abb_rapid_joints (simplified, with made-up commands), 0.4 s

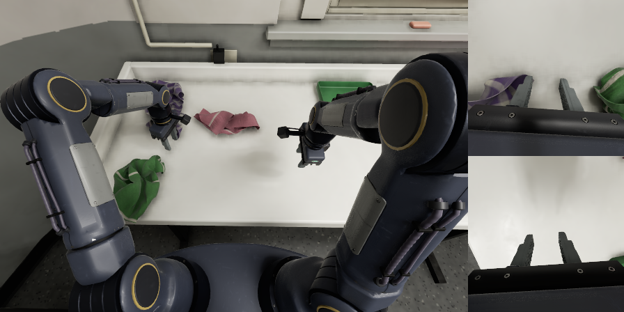R joints -49 30 -55 118 8 33 -98, 426 -211 102, 18 0 -98, 98 -1 18, 40. L joints 7 50 6 80 -31 55 -94, 553 239 14, -2 1 -100, -94 34 3, 43. Torso joints 529. Base. Head 0 56. Camera 44 0 681, 56 0 -83, 0 -100 0
T_ROB_R: MoveAbsJ [-48.5,29.7,-55.4,117.8,8.3,33.0,-98.3], v10, fine, tool0;
T_ROB_R: g_MoveTo 39.7;
T_ROB_L: MoveAbsJ [7.0,49.7,5.7,80.2,-31.2,54.7,-93.6], v10, fine, tool0;
T_ROB_L: g_MoveTo 43.0;
Set_torso [529.2];
Set_base [0.0,0.0,0.0];
Set_head [0.1,56.1];

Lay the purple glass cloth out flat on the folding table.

T_ROB_R: MoveAbsJ [-48.6,29.6,-55.5,117.8,8.3,33.0,-98.3], v10, fine, tool0;
T_ROB_L: MoveAbsJ [7.1,48.8,6.1,80.1,-30.8,55.4,-94.0], v10, fine, tool0;
T_ROB_L: g_MoveTo 42.9;
Set_base [0.0,0.1,0.0];
Set_head [0.0,56.1];
